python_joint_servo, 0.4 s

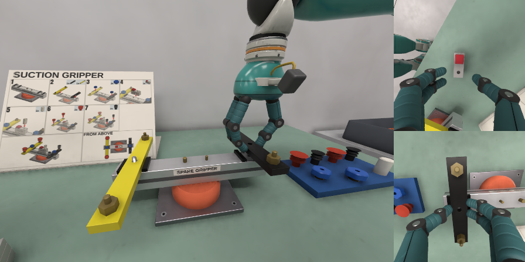R joints 80 77 -67 124 94 -85 -10, 373 -240 114, 0 0 -100, 26 97 0, 24, tips 0 -21 145, 12 20 146, -12 20 146. L joints 83 65 -69 121 -89 87 92, 381 179 102, 0 0 -100, 95 32 0, 48, tips 0 33 146, 12 -32 147, -12 -32 147. Torso joints 482. Base. Head -24 20. Camera 193 -38 228, 86 -38 -34, -41 -91 0
right.servo_j([1.391, 1.339, -1.171, 2.160, 1.634, -1.490, -0.180])
right.gripper.move(0.024)
right.move_thumb(0.000, -0.021, 0.145)
right.move_index(0.012, 0.020, 0.146)
right.move_middle(-0.012, 0.020, 0.146)
left.servo_j([1.445, 1.139, -1.212, 2.115, -1.561, 1.515, 1.608])
left.gripper.move(0.048)
left.move_thumb(0.000, 0.033, 0.146)
left.move_index(0.012, -0.032, 0.147)
left.move_middle(-0.012, -0.032, 0.147)
torso.move(0.482)
base.move(0.000, 0.000, 0.000)
head.move(-0.421, 0.350)

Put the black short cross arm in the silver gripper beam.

right.servo_j([1.385, 1.339, -1.173, 2.160, 1.628, -1.485, -0.181])
right.gripper.move(0.009)
right.move_thumb(0.000, 0.004, 0.134)
right.move_index(0.012, 0.000, 0.139)
right.move_middle(-0.012, 0.000, 0.139)
